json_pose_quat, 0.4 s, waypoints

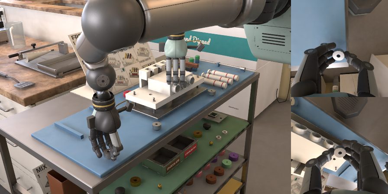R 397 72 151, 0 0 -100, -59 81 0, 24, tips 0 -21 145, 23 16 146, 0 21 147, -23 16 146. L 366 435 46, -1 0 -100, -98 17 0, 24, tips 0 20 144, 23 -18 145, 0 -22 147, -23 -18 145. Base. Camera -231 930 566, 61 -67 -42, -75 -66 -4
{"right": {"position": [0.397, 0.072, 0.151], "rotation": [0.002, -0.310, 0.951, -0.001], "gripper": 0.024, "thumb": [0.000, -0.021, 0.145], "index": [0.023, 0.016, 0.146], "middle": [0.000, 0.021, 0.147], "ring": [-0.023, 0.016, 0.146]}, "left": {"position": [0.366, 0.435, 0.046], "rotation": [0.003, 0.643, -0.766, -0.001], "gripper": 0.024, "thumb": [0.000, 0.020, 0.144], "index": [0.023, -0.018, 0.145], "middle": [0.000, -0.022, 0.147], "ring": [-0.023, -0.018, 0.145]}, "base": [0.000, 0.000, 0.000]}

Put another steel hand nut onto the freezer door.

{"right": {"position": [0.427, 0.025, 0.152], "rotation": [0.001, -0.632, 0.775, 0.000], "gripper": 0.009, "thumb": [0.000, -0.016, 0.143], "index": [0.023, 0.017, 0.146], "middle": [0.000, 0.014, 0.145], "ring": [-0.023, 0.017, 0.146]}, "left": {"position": [0.390, 0.356, 0.083], "rotation": [0.003, 0.652, -0.758, 0.001], "gripper": 0.009, "thumb": [0.000, 0.016, 0.143], "middle": [0.000, -0.017, 0.145]}}
